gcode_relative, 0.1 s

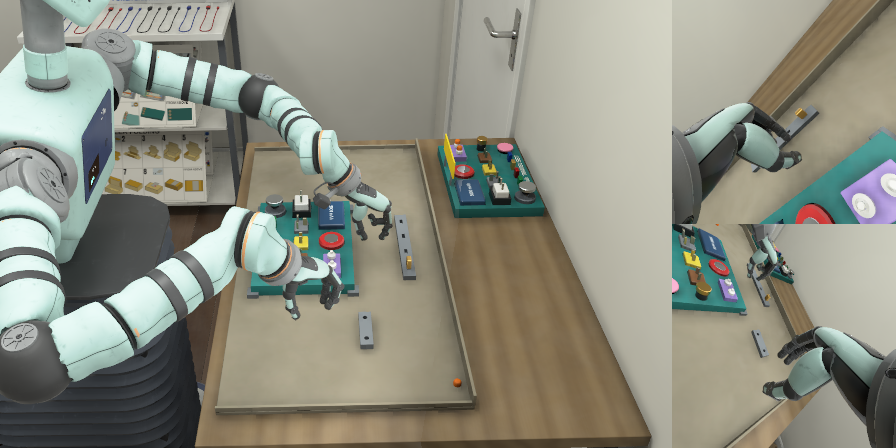R 483 -288 948, 0 0 -100, 85 52 0, 39, tips 12 14 105, 18 65 106, 4 65 105. L 596 -16 875, 0 0 -100, -100 -2 0, 10, tips 13 -23 104, 13 -56 106, 6 -37 62. Base. Camera 513 -1069 1670, 1 81 -59, 100 -2 -1

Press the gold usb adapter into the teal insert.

T2 G91 G1 X17.3 Y-9.0 Z-1.8 A-0.1 B0.1 C-0.6 S10.5
